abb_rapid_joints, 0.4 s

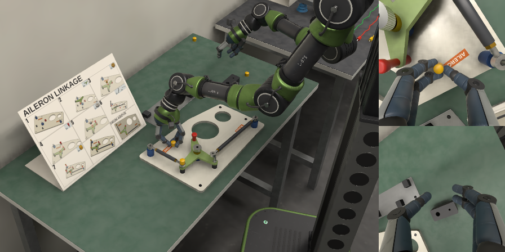R joints 35 -16 108 49 -69 82, 439 -363 116, 37 -15 -91, -66 -73 -15, 40, tips 0 -29 145, 12 28 147, -12 28 146. L joints -20 15 65 -33 -64 -130, 539 120 27, -18 13 -97, 91 39 -12, 2, tips 0 10 144, 12 -16 147, -12 -4 143. Torso joints 845. Base. Camera 196 1389 1270, 16 -73 -66, -97 -24 2
T_ROB_R: MoveAbsJ [35.2,-15.9,108.0,48.7,-68.9,81.6], vmax, fine, tool0;
T_ROB_R: g_MoveTo 40.0;
T_ROB_R: Set_thumb [0.0,-29.3,145.1];
T_ROB_R: Set_index [11.5,28.0,146.5];
T_ROB_R: Set_middle [-11.5,27.6,146.4];
T_ROB_L: MoveAbsJ [-19.9,14.6,64.8,-32.8,-63.5,-130.4], vmax, fine, tool0;
T_ROB_L: g_MoveTo 2.5;
T_ROB_L: Set_thumb [0.0,9.6,144.3];
T_ROB_L: Set_index [11.5,-16.4,147.4];
T_ROB_L: Set_middle [-11.5,-3.6,142.8];
Set_torso [845.1];
Set_base [0.0,0.0,0.0];

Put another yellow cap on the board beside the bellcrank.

T_ROB_R: MoveAbsJ [35.1,-15.8,107.9,48.7,-68.9,81.7], vmax, fine, tool0;
T_ROB_R: g_MoveTo 40.4;
T_ROB_R: Set_thumb [0.0,-29.1,145.1];
T_ROB_R: Set_index [11.5,28.1,146.3];
T_ROB_R: Set_middle [-11.5,27.9,146.4];
T_ROB_L: MoveAbsJ [-21.0,16.1,61.7,-35.3,-64.2,-128.9], vmax, fine, tool0;
T_ROB_L: g_MoveTo 0.0;
T_ROB_L: Set_thumb [0.0,1.0,140.8];
T_ROB_L: Set_index [11.5,-5.2,143.5];
T_ROB_L: Set_middle [-11.5,0.8,140.7];
